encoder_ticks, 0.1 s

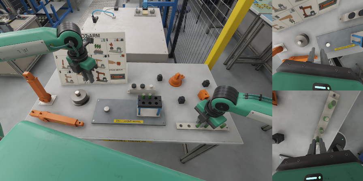R joints 74 50 -96 122 72 -81 119, 455 -197 48, 0 0 -100, -71 -71 0, 13. L joints 92 74 -92 126 -90 89 -138, 448 347 193, 0 0 -100, -18 -98 0, 20. Torso joints 659. Base. Head 17 52. Camera 127 23 623, 59 18 -79, 29 -96 0
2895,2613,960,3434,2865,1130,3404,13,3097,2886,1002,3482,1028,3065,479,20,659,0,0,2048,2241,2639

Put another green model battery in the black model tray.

2938,2595,969,3444,2911,1097,3423,0,3097,2886,1002,3482,1029,3065,478,20,659,0,0,2048,2240,2639
